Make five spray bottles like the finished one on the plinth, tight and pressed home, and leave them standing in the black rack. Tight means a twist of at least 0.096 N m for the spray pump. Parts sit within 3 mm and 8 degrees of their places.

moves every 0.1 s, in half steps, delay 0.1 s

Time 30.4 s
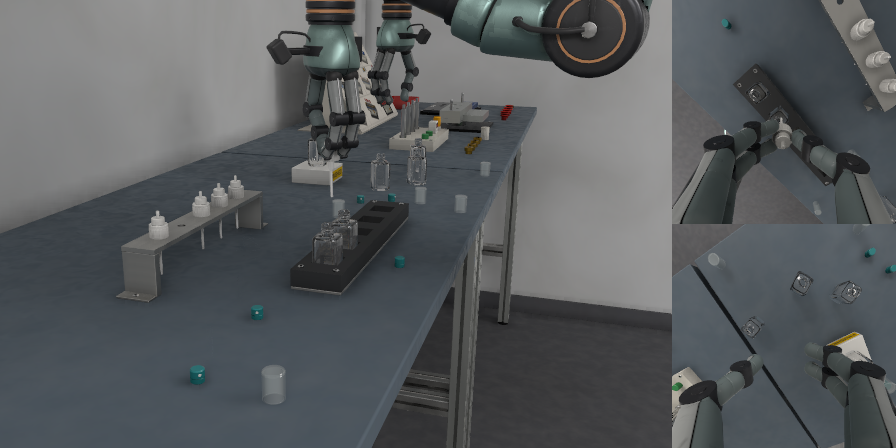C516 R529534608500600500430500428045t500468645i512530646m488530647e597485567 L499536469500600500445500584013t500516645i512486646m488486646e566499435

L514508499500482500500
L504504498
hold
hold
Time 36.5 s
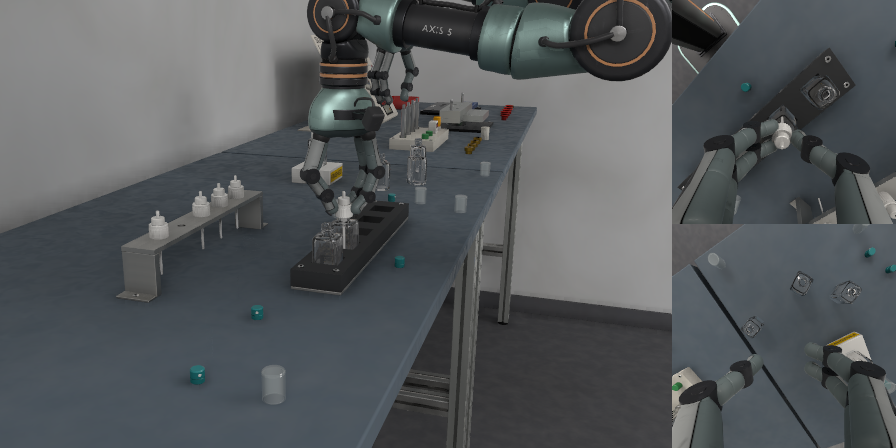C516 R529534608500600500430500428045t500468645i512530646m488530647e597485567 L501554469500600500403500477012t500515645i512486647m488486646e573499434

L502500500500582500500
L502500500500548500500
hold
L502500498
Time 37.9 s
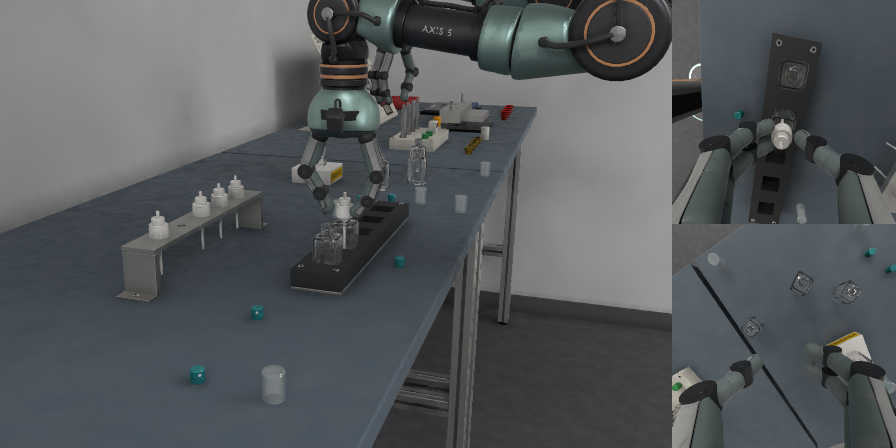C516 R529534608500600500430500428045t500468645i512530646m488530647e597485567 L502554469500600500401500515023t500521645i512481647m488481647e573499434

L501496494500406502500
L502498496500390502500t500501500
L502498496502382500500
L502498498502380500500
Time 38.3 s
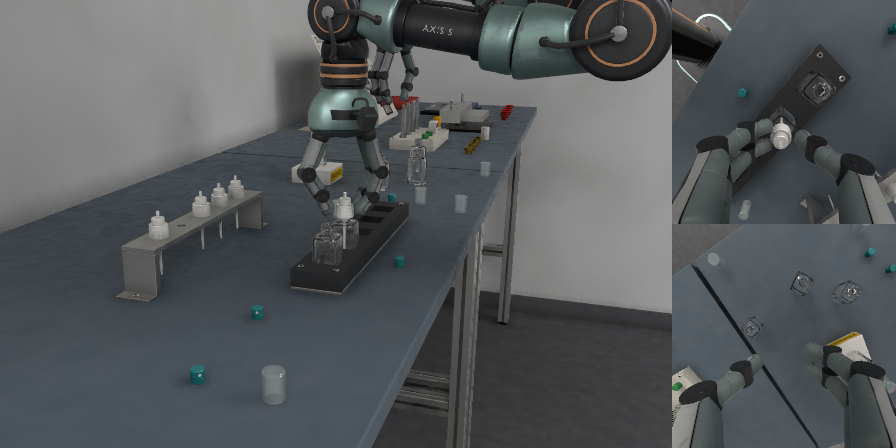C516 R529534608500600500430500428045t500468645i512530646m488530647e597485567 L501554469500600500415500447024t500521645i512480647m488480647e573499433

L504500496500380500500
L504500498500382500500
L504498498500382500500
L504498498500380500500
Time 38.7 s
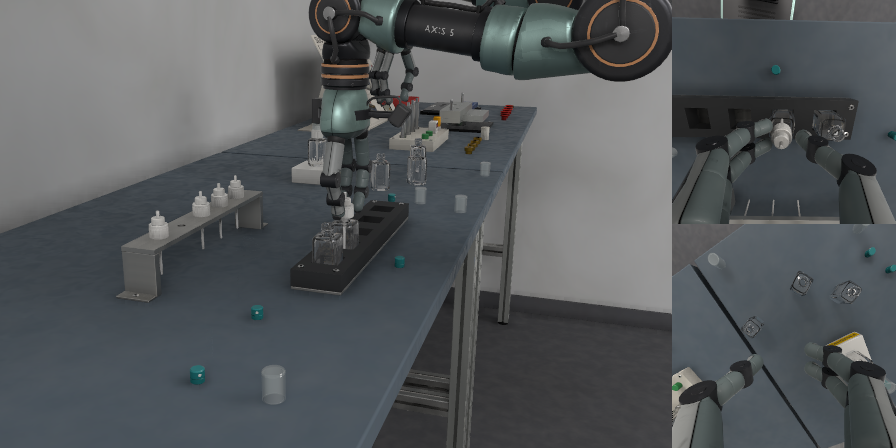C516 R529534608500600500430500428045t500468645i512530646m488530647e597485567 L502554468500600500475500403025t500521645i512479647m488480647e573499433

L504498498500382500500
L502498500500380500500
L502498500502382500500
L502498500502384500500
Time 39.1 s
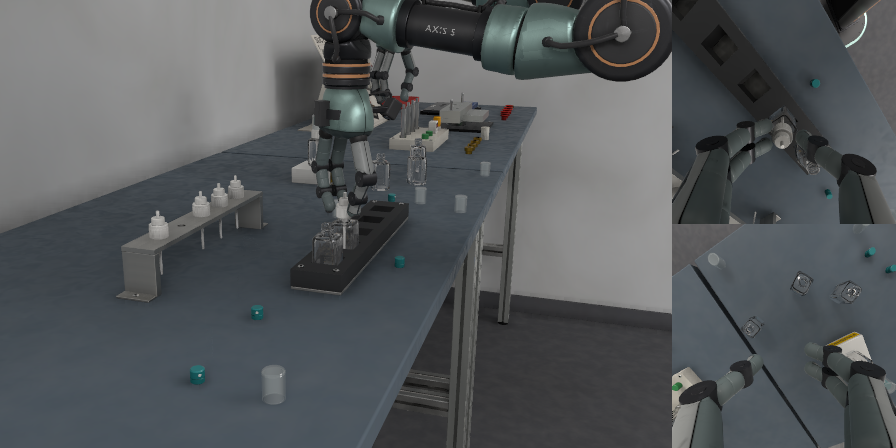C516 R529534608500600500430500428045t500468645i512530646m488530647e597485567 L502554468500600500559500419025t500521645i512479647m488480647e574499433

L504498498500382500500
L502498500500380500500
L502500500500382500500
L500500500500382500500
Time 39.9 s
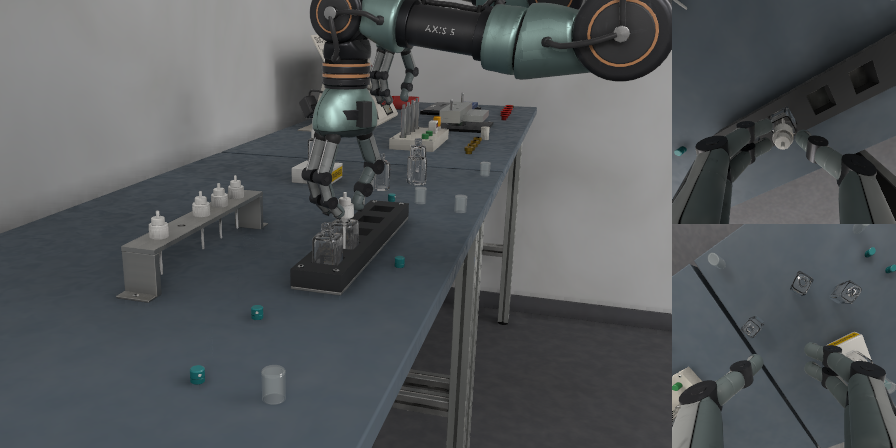C516 R529534608500600500430500428045t500468645i512530646m488530647e597485567 L502554469500600500570500571025t500521645i512479647m488480647e574499434

L500498500500382500500
L500498500500382500500
L500498498500382500500
L498500498500384500500
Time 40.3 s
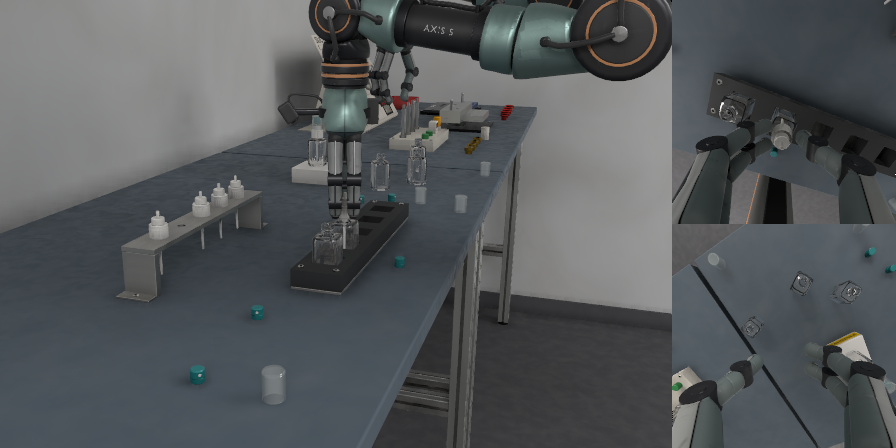C516 R529534608500600500430500428045t500468645i512530646m488530647e597485567 L502554469500600500491500600025t500521645i512479647m488480647e573499434

L498500496500394500500
L500498496500416500500
L502498498500450500500
L502498498500482500500
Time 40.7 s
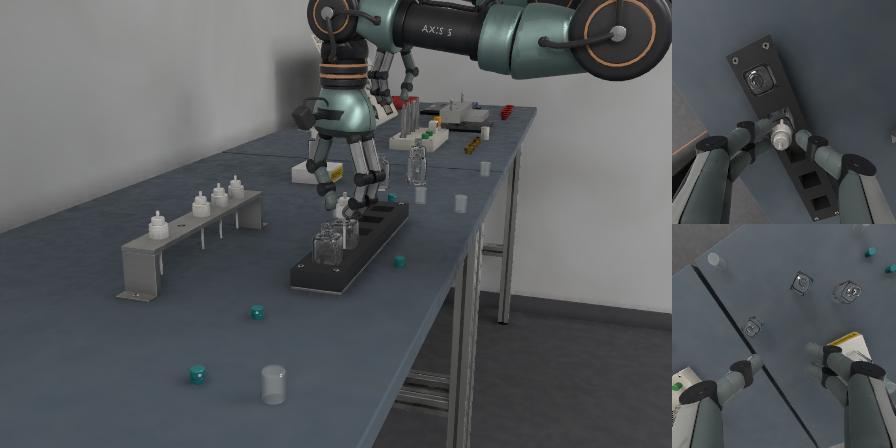C516 R529534608500600500430500428045t500468645i512530646m488530647e597485567 L501554469500600500422500563025t500521645i512479647m488480647e573499433

hold
hold
L500502500500502500500t500496500i500505500m500505500
L500504500500504500500t500495500i500506500m500506500
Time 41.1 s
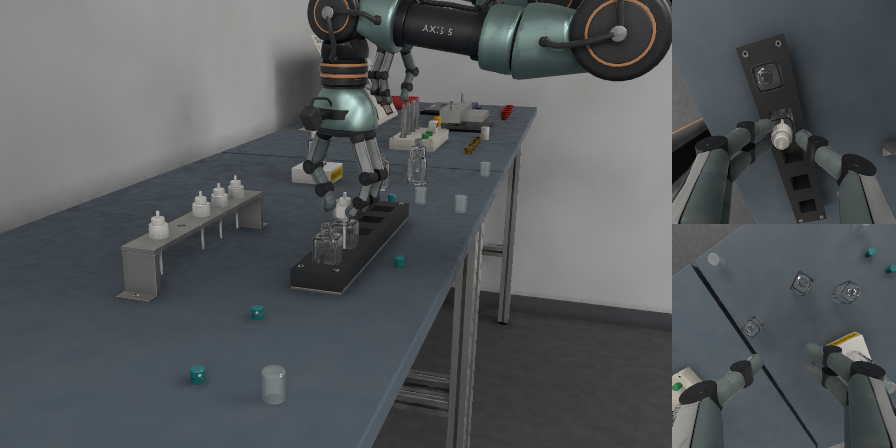C516 R529534608500600500430500428045t500468645i512530646m488530647e597485567 L501554469500600500420500560025t500521645i512479647m488480647e573499434

L502502498500506500500t500495500i500506500
L502498498500506500500t500495500i500506499m500506499
L502498498500506502500t500499499i500502499m500502499
L500498500500512502500t500492497i500506498m500506498
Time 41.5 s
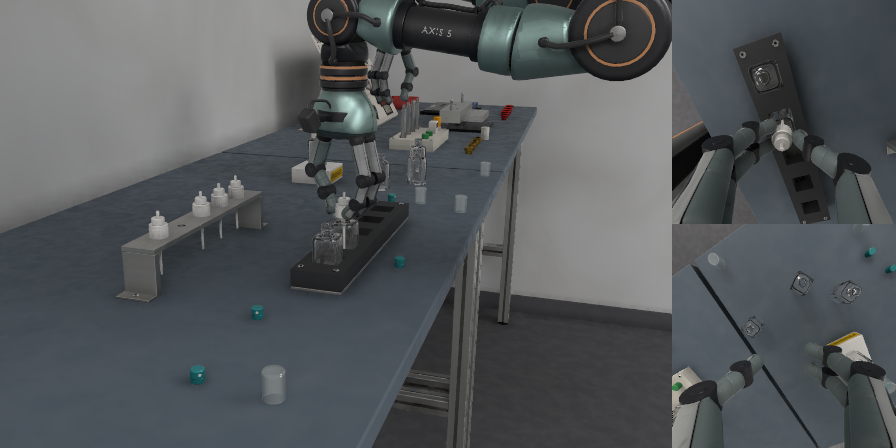C516 R529534608500600500430500428045t500468645i512530646m488530647e597485567 L502555469500600500422500563016t500517646i512484647m488484647e573499434

L502498498500540500500t500485493i500511495m500511495
L502498500500570500500t500481491i500515494m500514494
L502498500500594500500t500483492m500514494
L504498500500610500500m500515495
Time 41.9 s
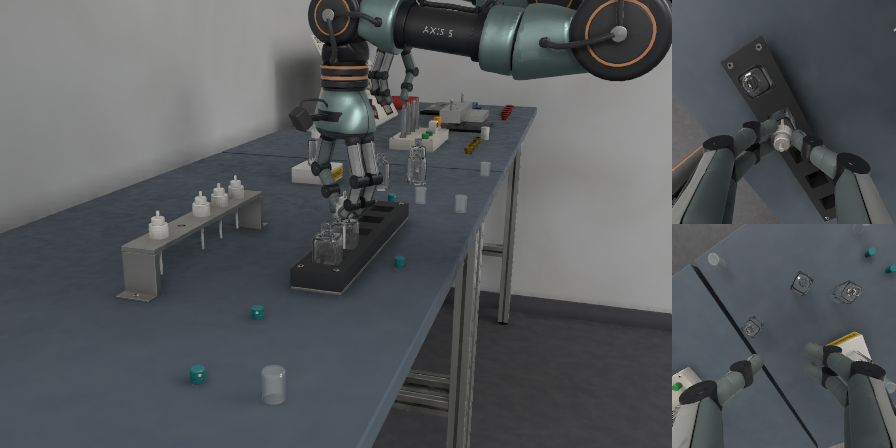C516 R529534608500600500430500428045t500468645i512530646m488530647e597485567 L502555469500600500443500582013t500515645i512486646m488485646e573499434

L504498498500616500500
L504498498500620500500
L504500498500618500500
L502500498502620500500
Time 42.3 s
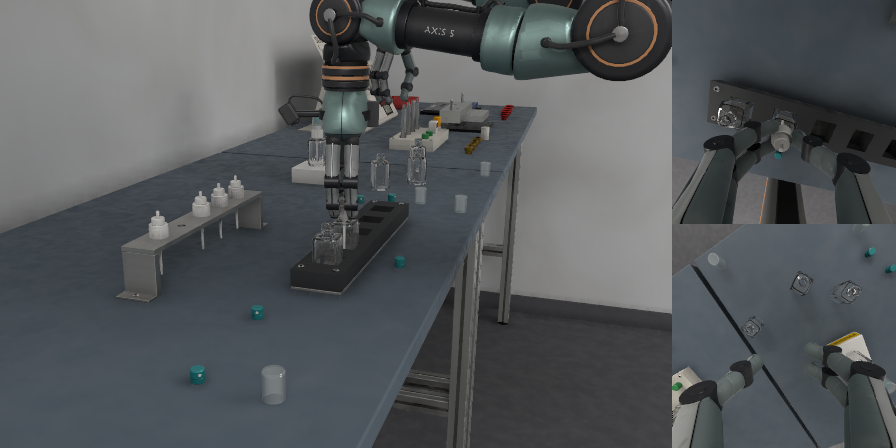C516 R529534608500600500430500428045t500468645i512530646m488530647e597485567 L502555469500600499533501594012t500515645i512487646m488486647e574499434

L502498496502618500500
L502498496500618500500
L502498496500620500500
L502500496500618500500
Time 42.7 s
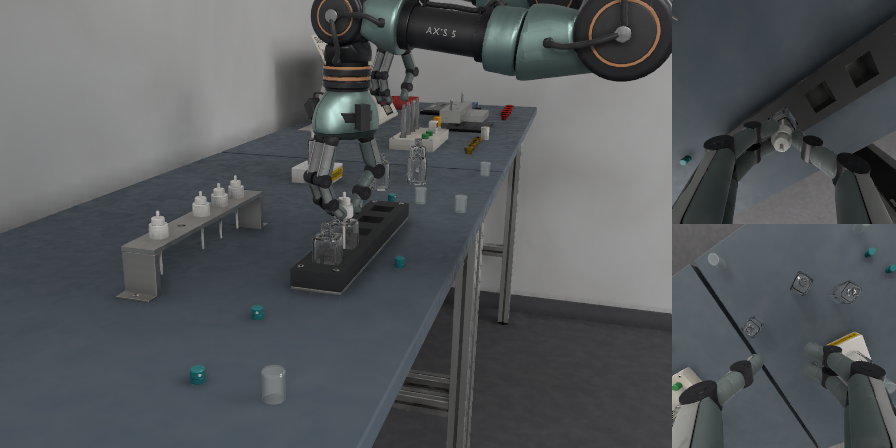C516 R529534608500600500430500428045t500468645i512530646m488530647e597485567 L502555469500600500593500537012t500515645i512487646m488486647e574499434

L502500496500620500500
L502498496500620500500
L500498496500618500500
L500498496500618500500
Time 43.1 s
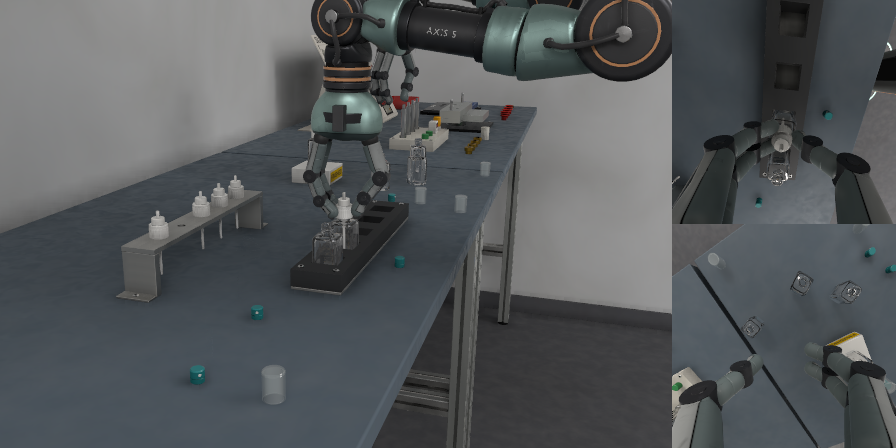C516 R529534608500600500430500428045t500468645i512530646m488530647e597485567 L502555469500600500592500462012t500515645i512487646m488486647e574499433

L500498498500618500500
L500500498500620500500
L498500498500618500500
L498498498500618500500
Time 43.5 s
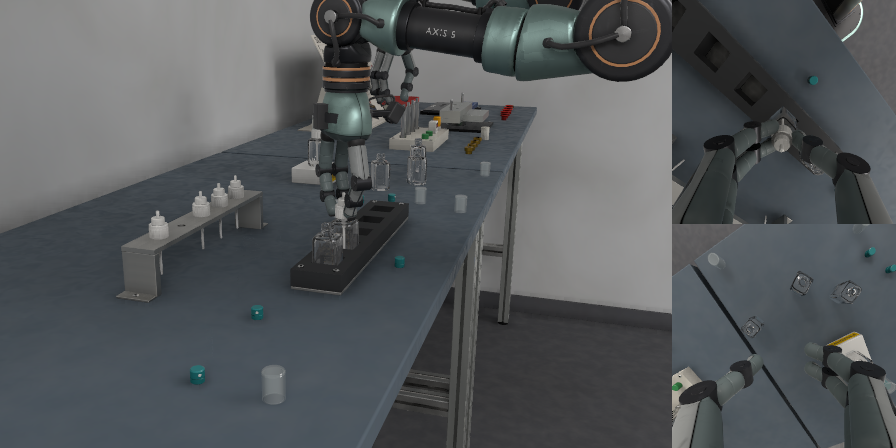C516 R529534608500600500430500428045t500468645i512530646m488530647e597485567 L502555468500600500530500405012t500515645i512487646m488486647e574499433

L500498498500618500500
L500498500500618500500
L500498500500620500500
L500498500500618500500
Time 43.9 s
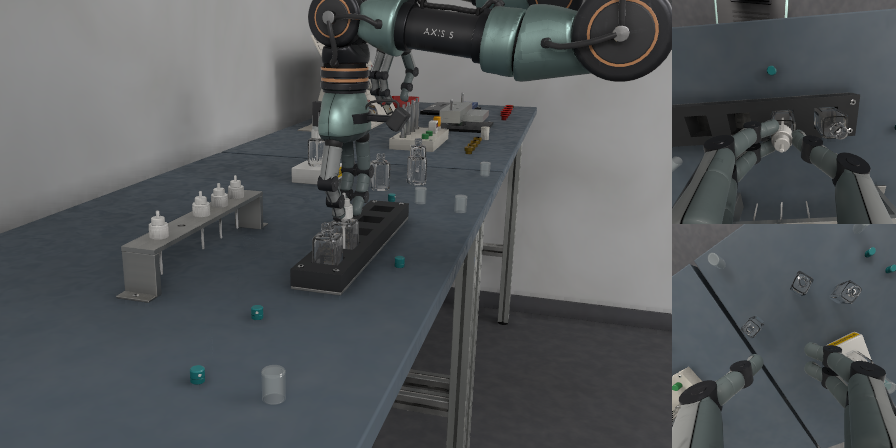C516 R529534608500600500430500428045t500468645i512530646m488530647e597485567 L502555468500600500447500415012t500515645i512487646m488486647e573499433

L500498500500620500500
L500498500500616502500i500513495m500515493
L500498502500604502500
L500498500500584500500
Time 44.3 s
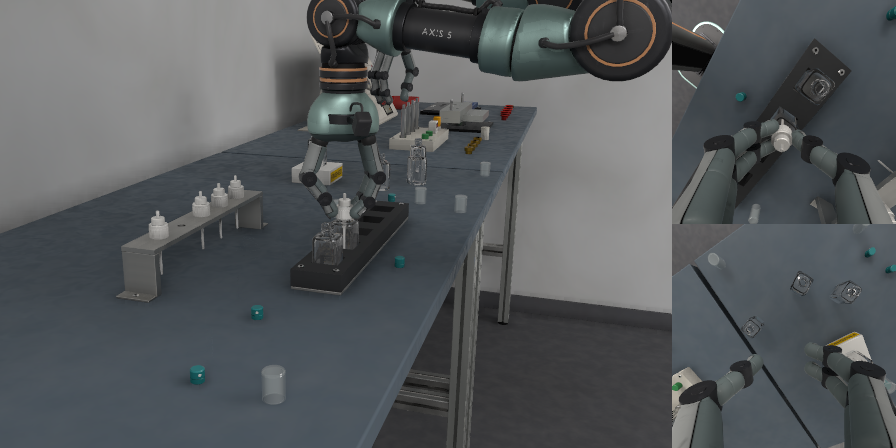C516 R529534608500600500430500428045t500468645i512530646m488530647e597485567 L501555469500600500400500495012t500515645i512487646m488486647e573499433

L500498500500550500500
hold
hold
hold
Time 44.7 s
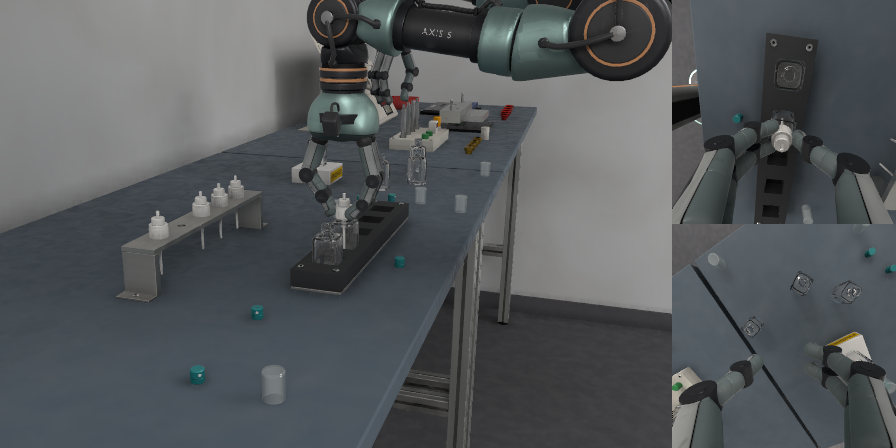C516 R529534608500600500430500428045t500468645i512530646m488530647e597485567 L501555469500600500403500526012t500515645i512487646m488486646e573499434

L502498498500498500500t500491497i500506498m500508497
L502498498500496500500t500499500i500501500m500501500
L500498498500496500500t500502500i500499500m500499500
L500498498500494500500t500502500i500497500m500497500
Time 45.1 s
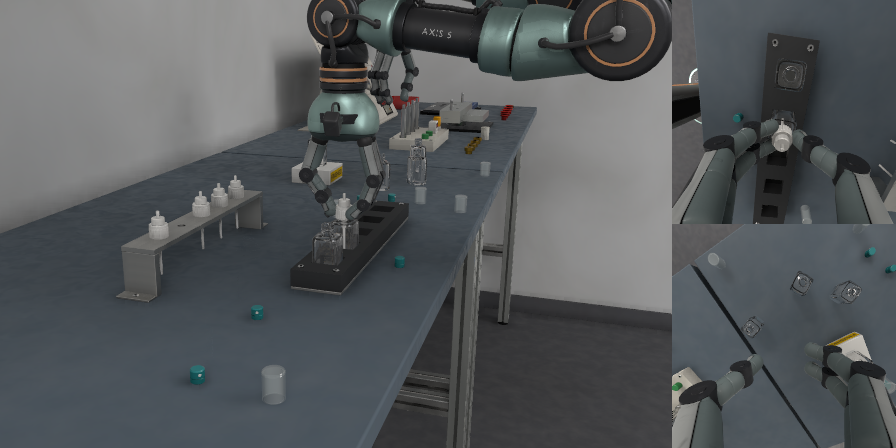C516 R529534608500600500430500428045t500468645i512530646m488530647e597485567 L501555469500600500403500524014t500517645i512486647m488485647e573499434

L502498498500492500500t500503499i500496499m500496499
L502498498500486500500i500497500m500497500
L502496498500464500500i500498500m500498500
L502494496500436502500t500499500
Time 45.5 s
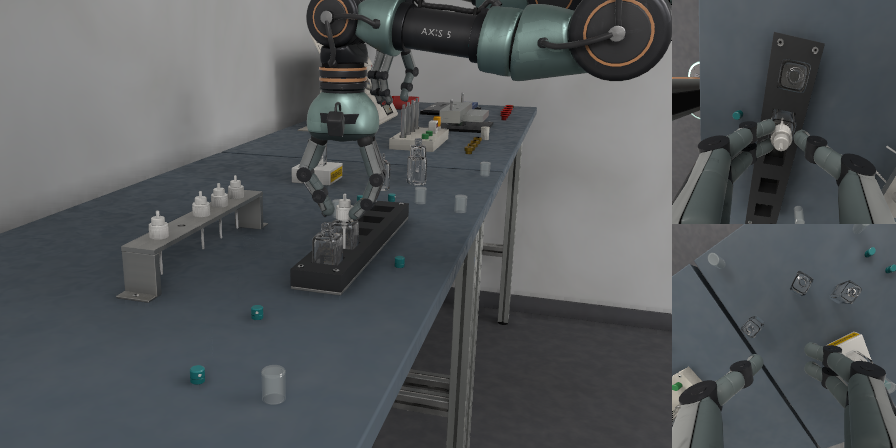C516 R529534608500600500430500428045t500468645i512530646m488530647e597485567 L501555469500600500401500515021t500520645i512482646m488481646e573499434

L502496496500412502500t500499500
L502498496502396500500i500498500m500499500
L502498496502388500500t500501501
L502498496500388500500t500502501m500499500
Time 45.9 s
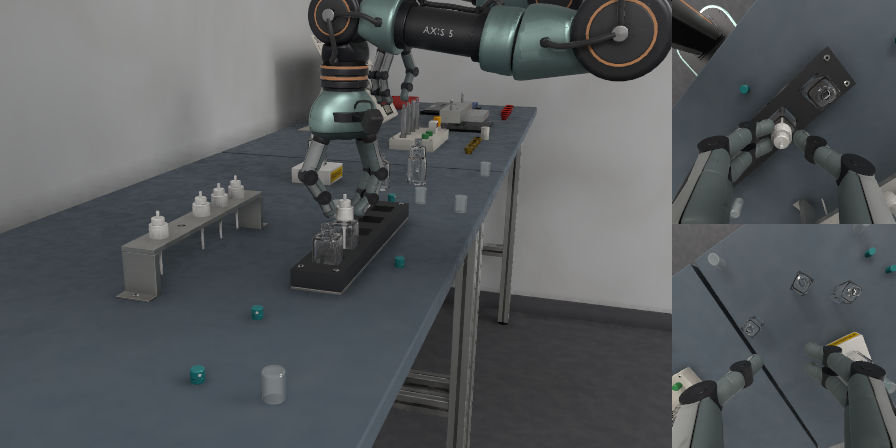C516 R529534608500600500430500428045t500468645i512530646m488530647e597485567 L501555468500600500414500450021t500519645i512481646m488481646e573499433

L504500498500390500500i500499500
L504500498500386500500
L504498498500386500500t500501500
L502498498500388500500
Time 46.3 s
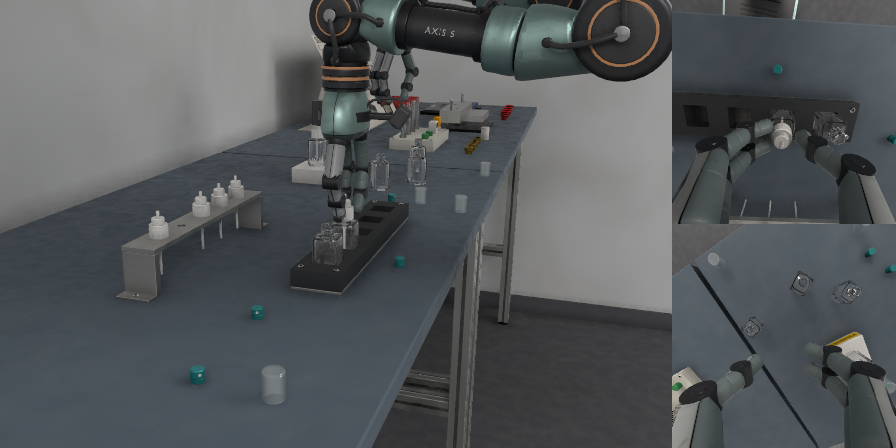C516 R529534608500600500430500428045t500468645i512530646m488530647e597485567 L502555468500600500477500403024t500521645i512480647m488480647e573499433

L502498498502386500500
L504498498502388500500
L504498498500390500500
L504498500500388500500
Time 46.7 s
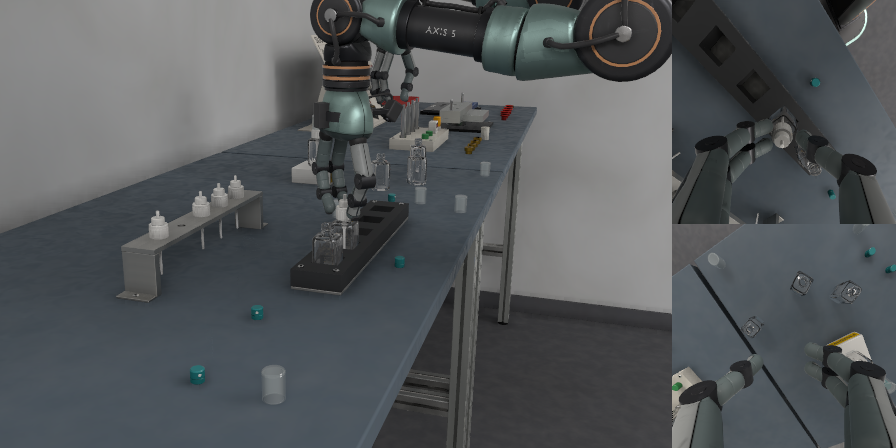C516 R529534608500600500430500428045t500468645i512530646m488530647e597485567 L502555468500600500556500417024t500521645i512480647m488480647e574499433

L502498500500386500500
L502500500500390500500
L502500500500390500500
L502498500500386500500
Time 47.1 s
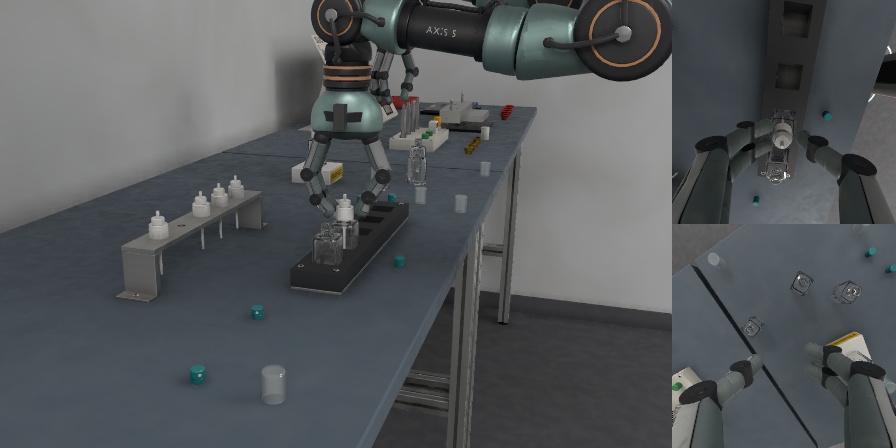C516 R529534608500600500430500428045t500468645i512530646m488530647e597485567 L502555469500600500599500485024t500521645i512480647m488480647e574499433

L500498500500388500500
L500498500500388500500
L500498500500388500500
L500498500500386502500
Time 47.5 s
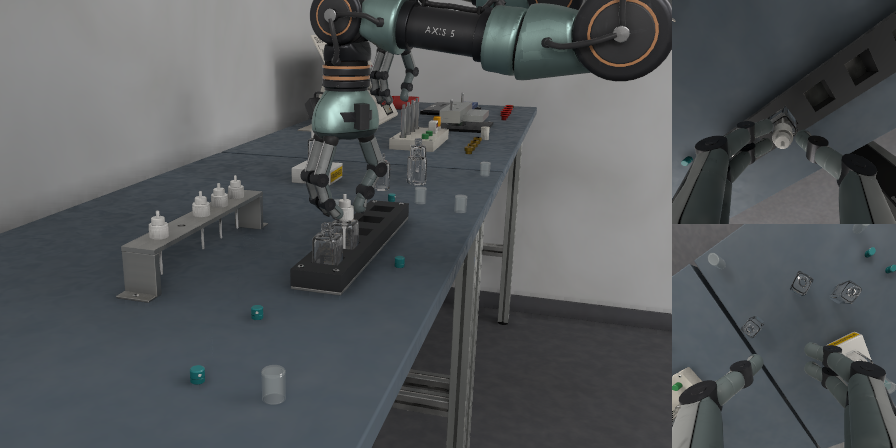C516 R529534608500600500430500428045t500468645i512530646m488530647e597485567 L502555469500600500578500563024t500521645i512480647m488480647e574499434

L500498500500388502500
L500498500500388500500
L500498500502404500500
L500500498500422500500
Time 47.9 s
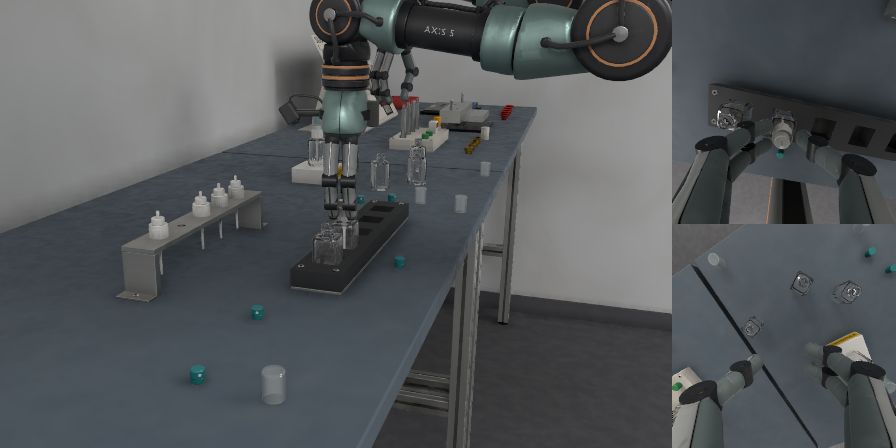C516 R529534608500600500430500428045t500468645i512530646m488530647e597485567 L502555469500600500509500600024t500521645i512480647m488480647e573499434

L500500498500452500500
L500498498500480500500
hold
hold
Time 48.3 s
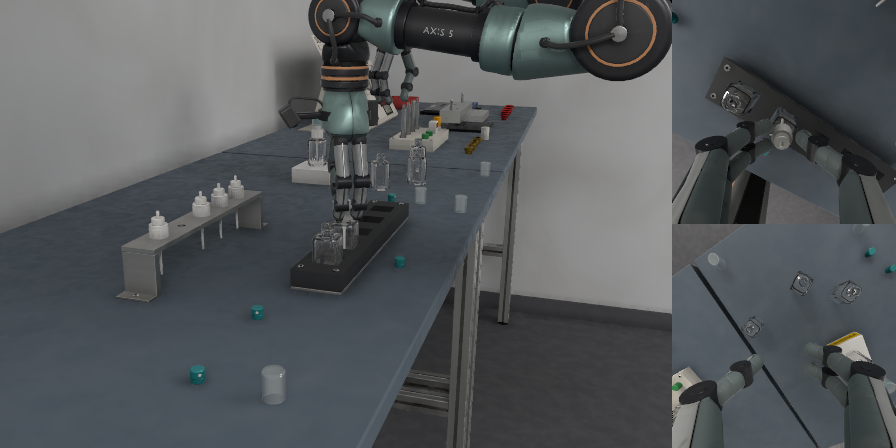C516 R529534608500600500430500428045t500468645i512530646m488530647e597485567 L502555469500600500479500598024t500521645i512480647m488480647e573499434

L502500498500504500500t500496500i500504500m500504500
L502504498500506500500t500495500i500505500m500505500
Lt500495500
L500500498500504500500t500495500i500505500m500505500
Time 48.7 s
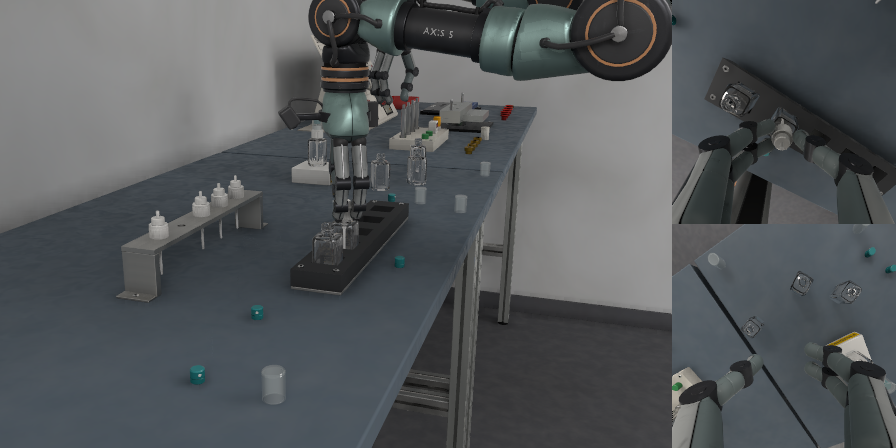C516 R529534608500600500430500428045t500468645i512530646m488530647e597485567 L502555469500600500481500598018t500518645i512483647m488483647e573499434

L500498498500508502500t500501500i500505500m500501500
L500498498500514502500t500496499i500503499m500503499
L502498500500538500500t500489496i500507497m500508497
L504500500500568500500t500481492i500511495m500512495
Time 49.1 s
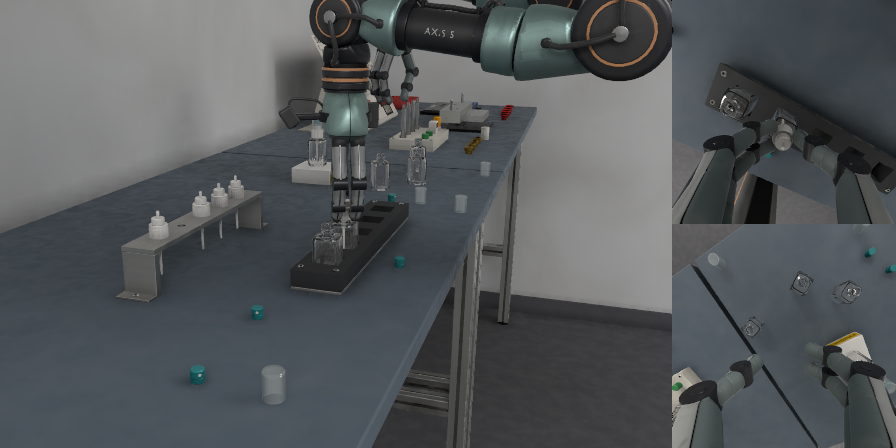C516 R529534608500600500430500428045t500468645i512530646m488530647e597485567 L502555469500600500490500599015t500518646i512485647m488485647e573499434

L504500498500594500500t500481491i500513494m500513494
L504498498502610500500i500515494m500514494
L502498498500616500500m500514495
L502498496500618500500
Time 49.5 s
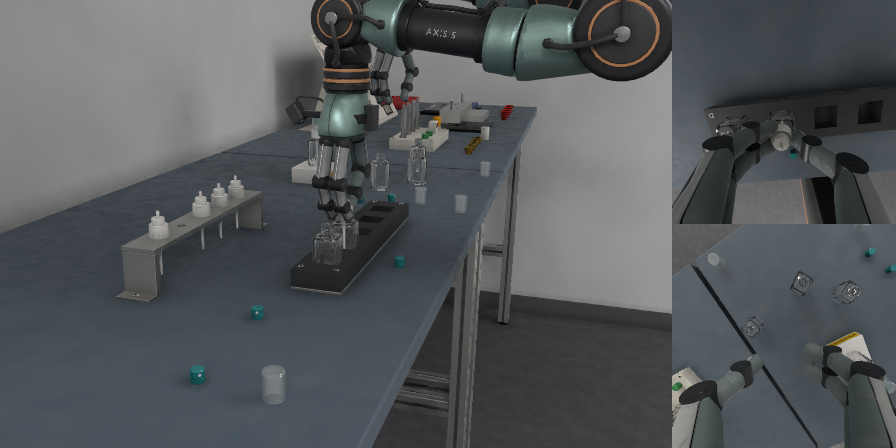C516 R529534608500600500430500428045t500468645i512530646m488530647e597485567 L502555469500600500557500582012t500515645i512485646m488486646e574499434

L502498496500618500500
L502498496500618500500
L502498496500616500500
L502500496500620500500
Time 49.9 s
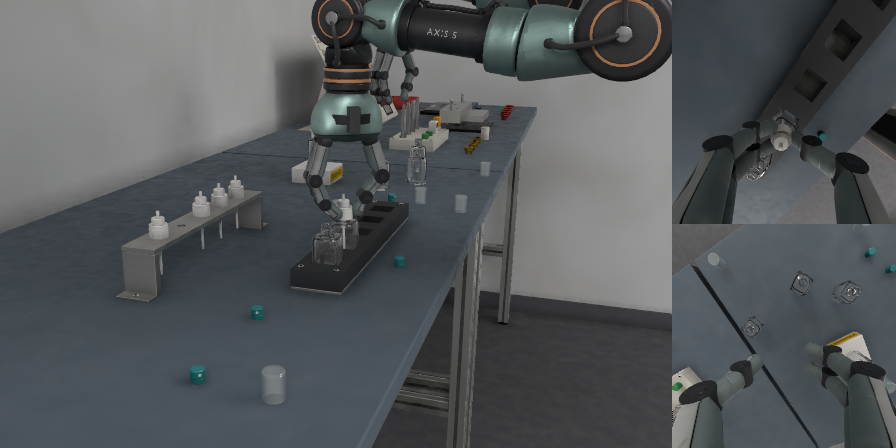C516 R529534608500600500430500428045t500468645i512530646m488530647e597485567 L502555469500600500600500499012t500515645i512485646m488486646e574499433

L500500496500616500500
L500500496500614500500
L500498496500618500500
L500498498500618500500
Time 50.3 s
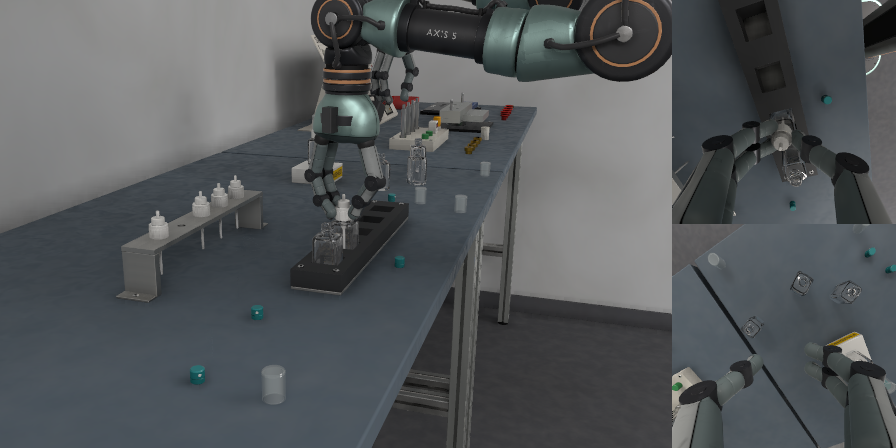C516 R529534608500600500430500428045t500468645i512530646m488530647e597485567 L502556468500600500573500432012t500515645i512485646m488486646e574499433

L500498498500618500500
L500498498500618500500
L500498498500616500500
L500498500500614500500
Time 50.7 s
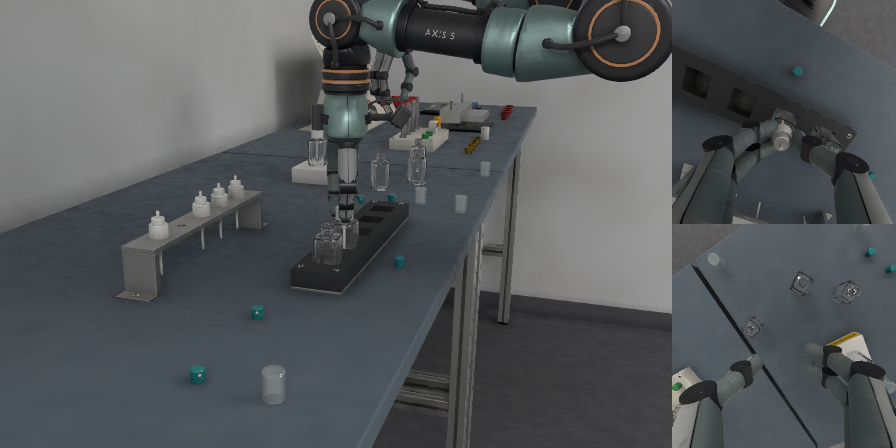C516 R529534608500600500430500428045t500468645i512530646m488530647e597485567 L502556468500600500495500400012t500515645i512485646m488486646e573499432

L500498500500598500500
L500498500500580502500
L500498500500570502500
L500498500500566500500
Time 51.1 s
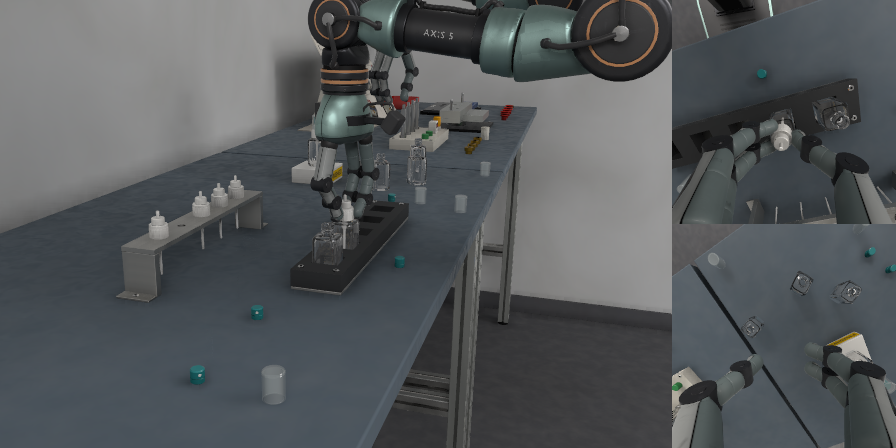C516 R529534608500600500430500428045t500468645i512530646m488530647e597485567 L502556468500600500434500425012t500515645i512485646m488486646e573499433

L500498500500564500500
L500498500500564500500
L500498500500564502500
L500500498500564502500
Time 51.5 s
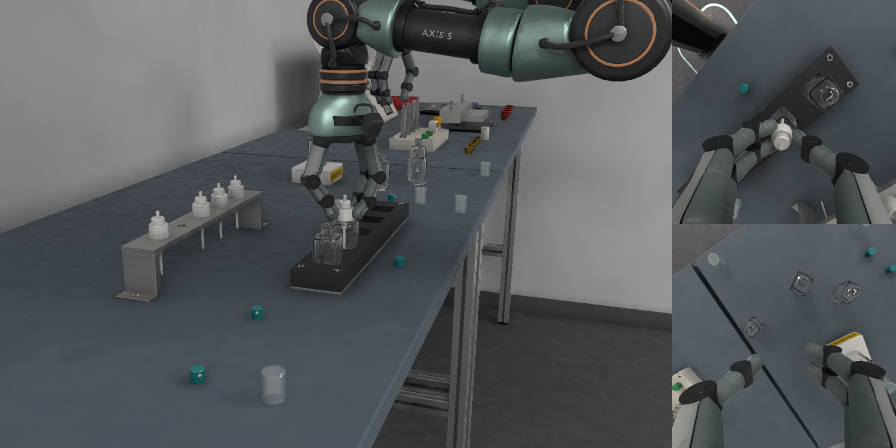C516 R529534608500600500430500428045t500468645i512530646m488530647e597485567 L501556469500600500407500463012t500515645i512485647m488486646e573499433

L502498498500482500500
hold
hold
hold
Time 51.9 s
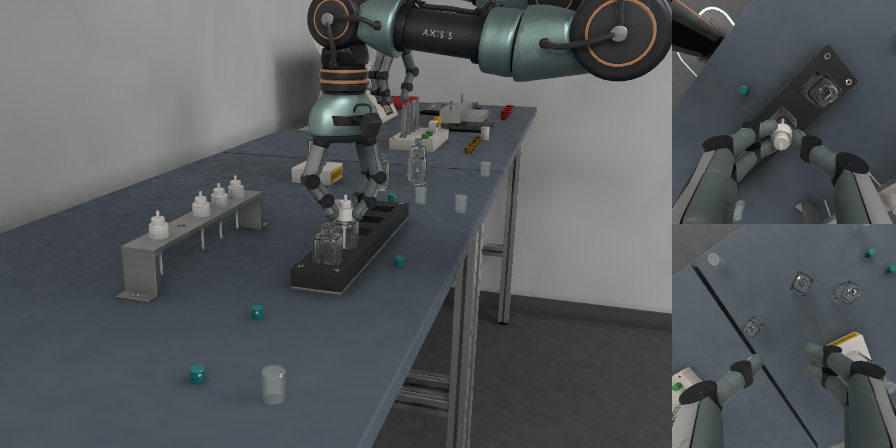C516 R529534608500600500430500428045t500468645i512530646m488530647e597485567 L502556469500600500408500461012t500515645i512485647m488486646e573499433

hold
L502498498500498500500t500490496i500510496m500508497
L502498498500496500500t500498500i500502500m500501500
Lt500501500i500499500m500499500
Lt500502500i500497500m500498500
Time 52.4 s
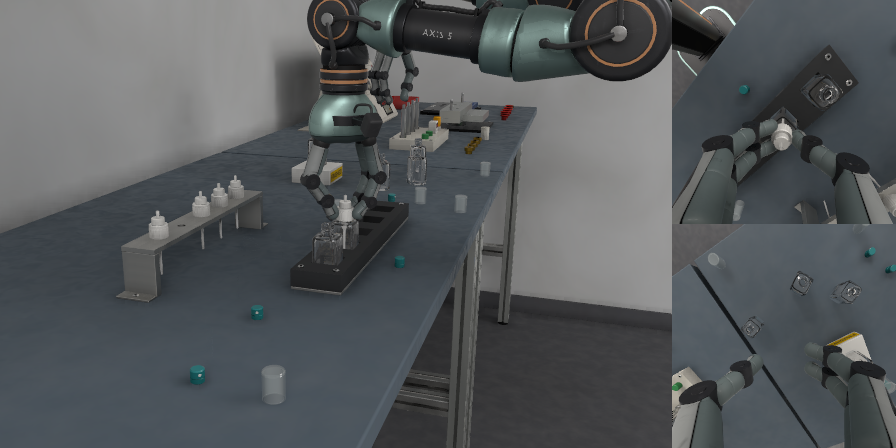C516 R529534608500600500430500428045t500468645i512530646m488530647e597485567 L502556469500600500409500459013t500516645i512485647m488486646e573499433

Lt500503499i500496499m500497499
Lt500506500i500494500m500493500
Lt500506500i500495500
Lt500504500
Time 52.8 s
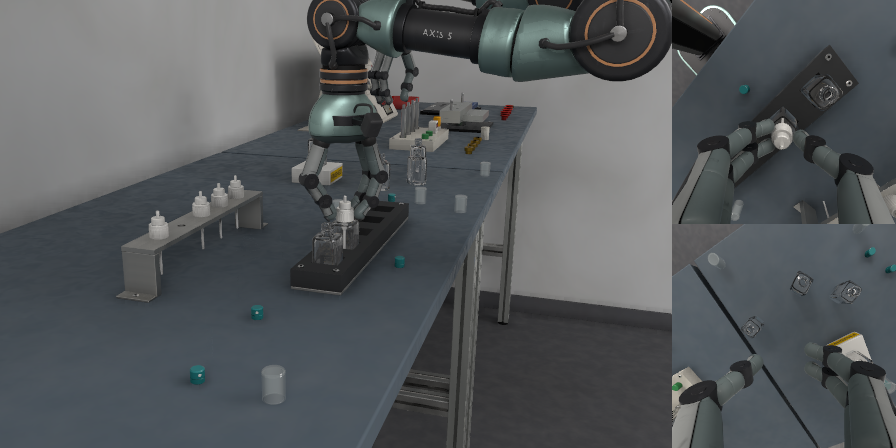C516 R529534608500600500430500428045t500468645i512530646m488530647e597485567 L502556469500600500409500459021t500519645i512481646m488482646e573499433

hold
L500492498
L500484498
L500466498
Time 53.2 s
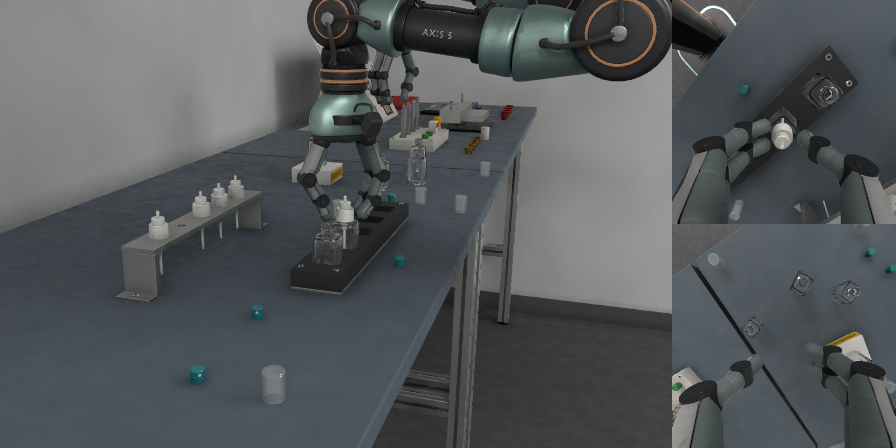C516 R529534608500600500430500428045t500468645i512530646m488530647e597485567 L502555469500600500409500459029t500523645i512477647m488478647e573499433

L500452498500496500500
L477450490500470500500
L445460481500438500500
L424474473500416500500
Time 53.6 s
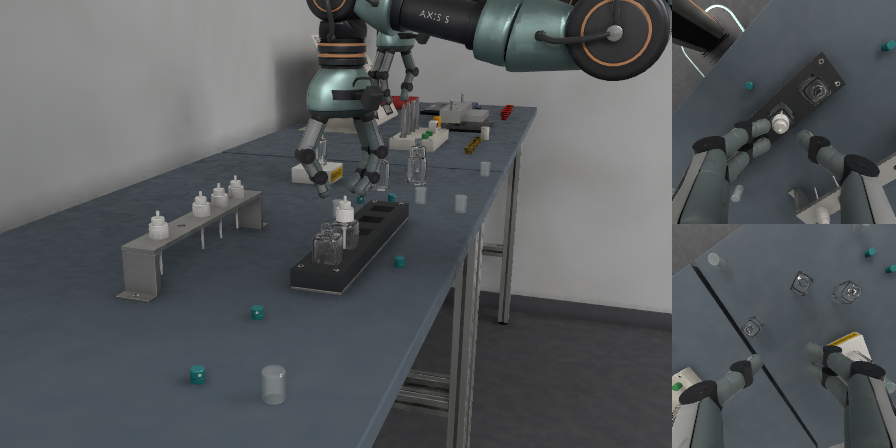C516 R529534608500600500430500428045t500468645i512530646m488530647e597485567 L500547468500600500413500451029t500523645i512477647m488478647e570499433

L414480468500404500500
L414486468500402500500
L414488468500400500500
L414492468500400500500
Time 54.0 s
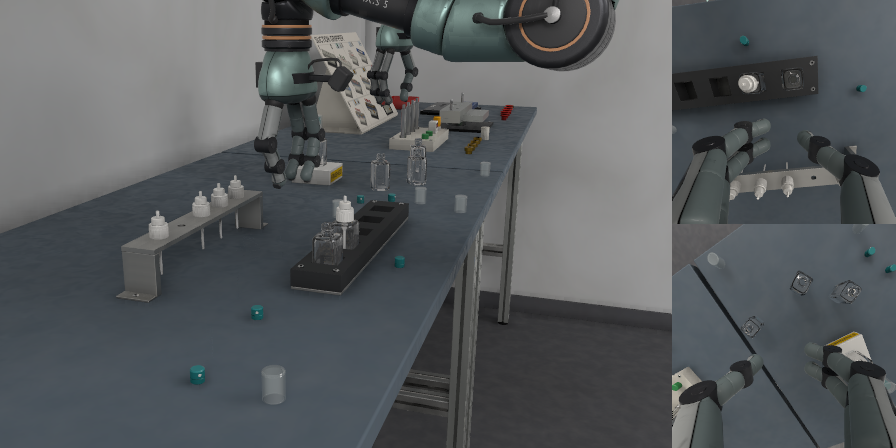C516 R529534608500600500430500428045t500468645i512530646m488530647e597485567 L480542461500600500470500405029t500523645i512477647m488478647e548495426

L416494470500402500500
L416496470500400502500
L414500468500400502500
L420504471500408502500
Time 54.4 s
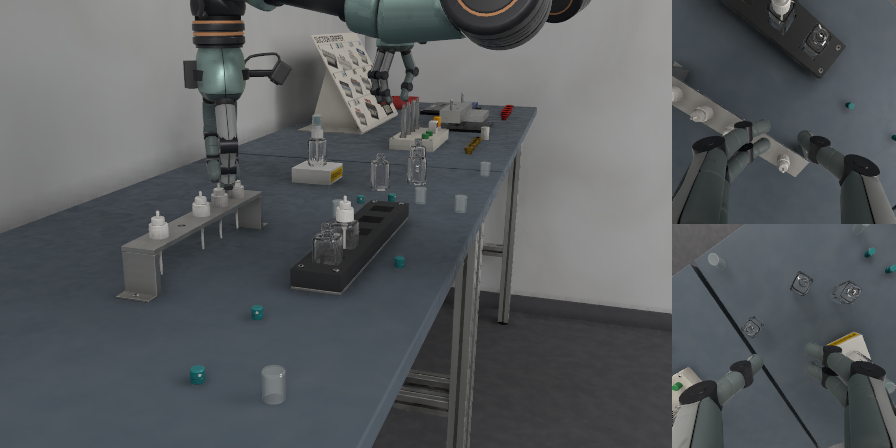C516 R529534608500600500430500428045t500468645i512530646m488530647e597485567 L463542456501600500533499406029t500523645i512477647m488478647e536490425

L426506473500414502500
L447510481500434502500
L467514489500458502500
L488510495500482502500
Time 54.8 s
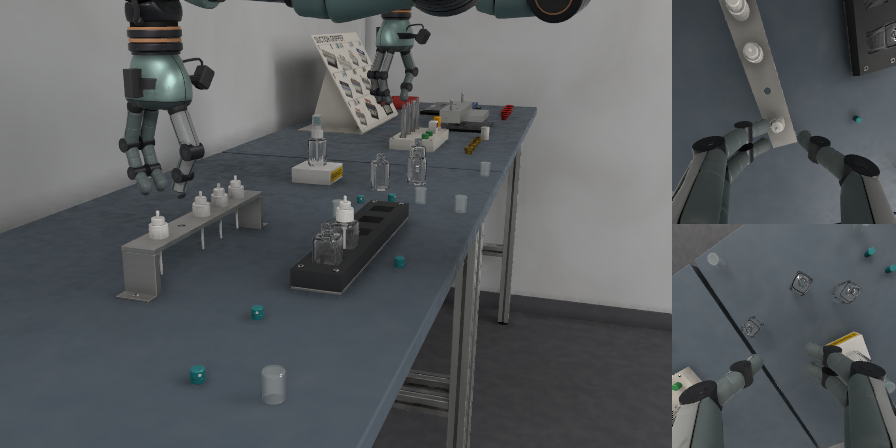C516 R529534608500600500430500428045t500468645i512530646m488530647e597485567 L448544450501600500581499442029t500523645i512477647m488478647e524481426

hold
hold
hold
L504506502
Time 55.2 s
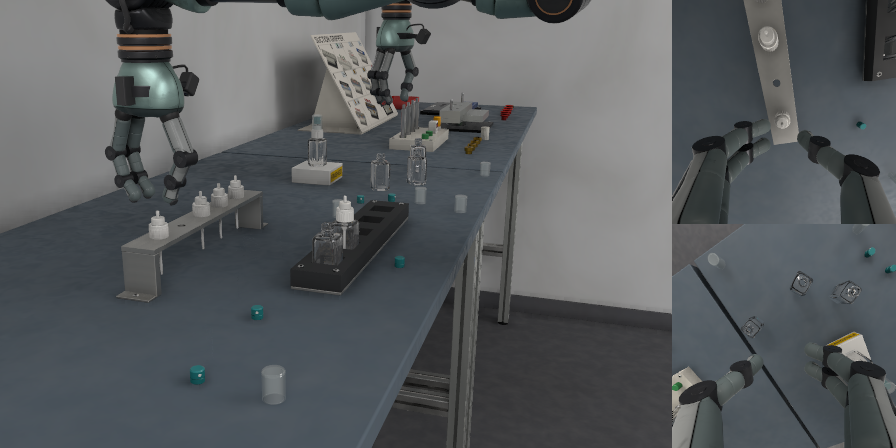C516 R529534608500600500430500428045t500468645i512530646m488530647e597485567 L446545450500600500586500449029t500523645i512477647m488478647e522480427

L506518505
L506532505
L504542502
L502536500
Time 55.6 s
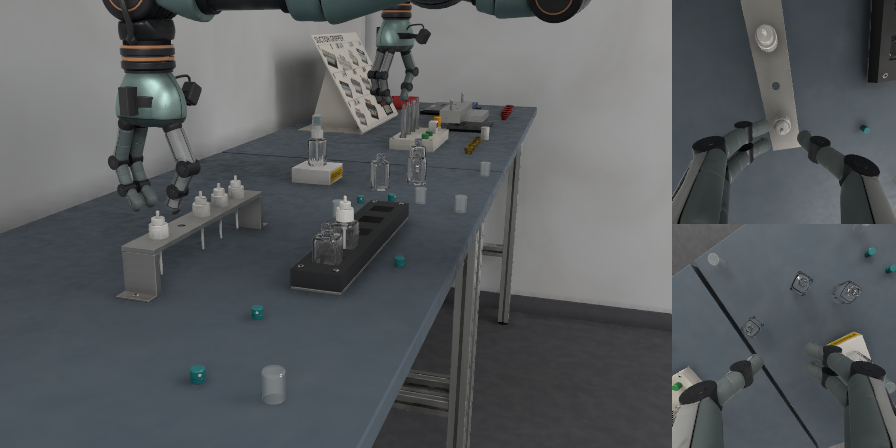C516 R529534608500600500430500428045t500468645i512530646m488530647e597485567 L446550451500600500586500449029t500523645i512477647m488478647e522480428

L502524500
L504512500
L504502498
hold
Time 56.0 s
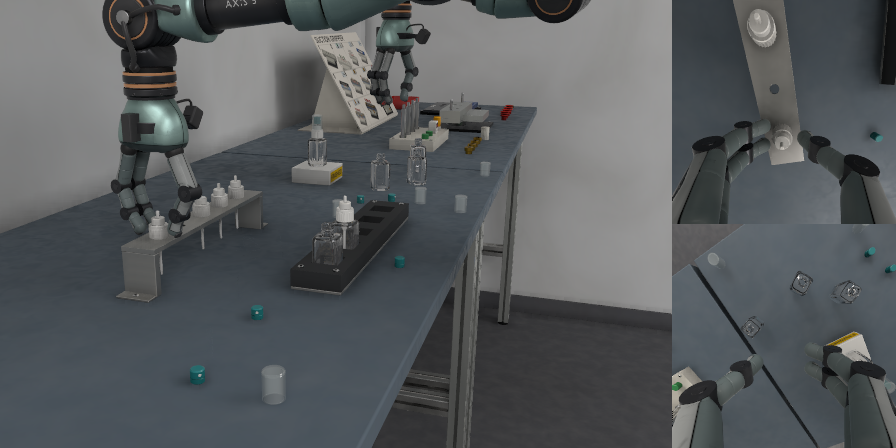C516 R529534608500600500430500428045t500468645i512530646m488530647e597485567 L446556451500600500586500449029t500523645i512477647m488478647e522480430

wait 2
Lt500497500i500505500m500504500
Lt500496500m500505500
Li500505500m500505500
Lt500496501i500505500m500505500
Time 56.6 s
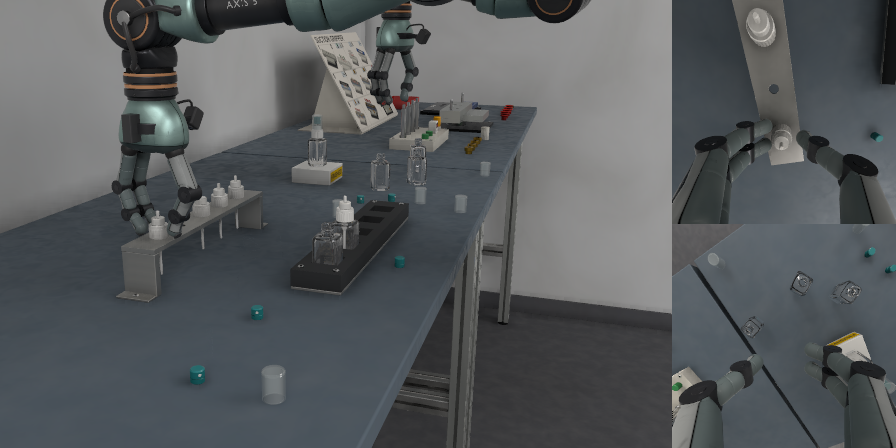C516 R529534608500600500430500428045t500468645i512530646m488530647e597485567 L446556451500600500586500449022t500521645i512481647m488481647e522480430

Lt500496501i500505500m500505500
Lt500496500i500505500m500505500
Lt500499500i500506500m500501500
Lt500496499i500503499m500503499
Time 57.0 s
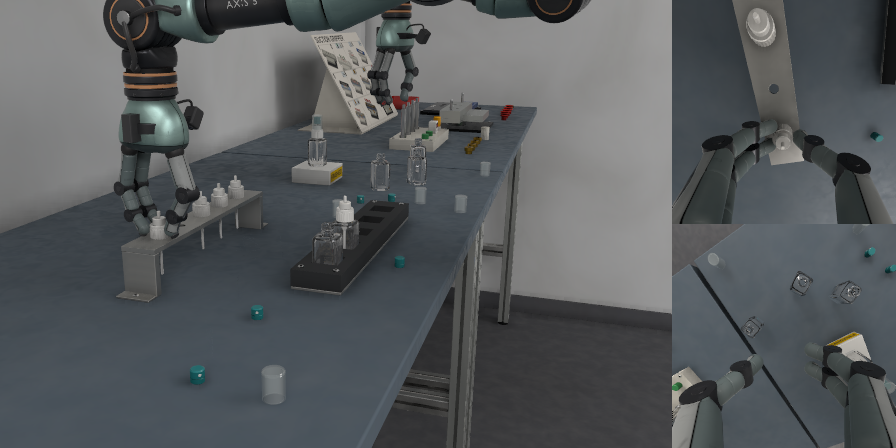C516 R529534608500600500430500428045t500468645i512530646m488530647e597485567 L446556451500600500586500449016t500518646i512485647m488484647e522480430

Lt500491496i500506497m500507497
Lt500486494i500509496m500510496
L502496500t500486494i500509496m500510496
L502488500i500510496m500510496
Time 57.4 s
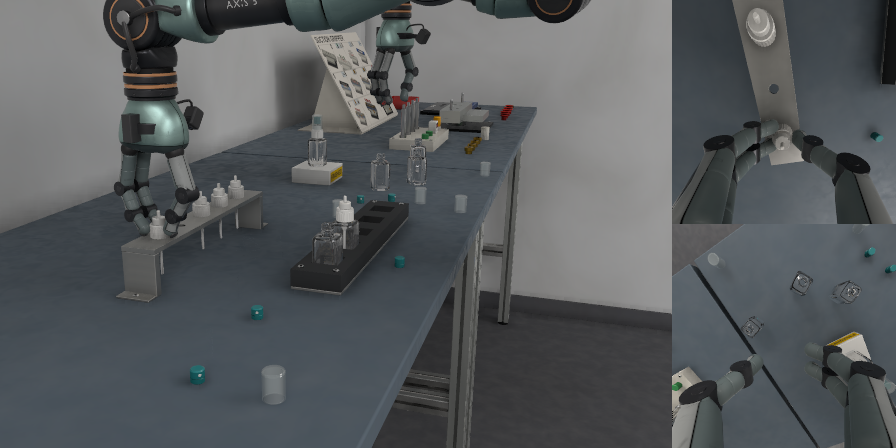C516 R529534608500600500430500428045t500468645i512530646m488530647e597485567 L446556451500600500586500449013t500516645i512486647m488485647e522480430

L502478500
L502462498
L504444498
L506432499502494500500
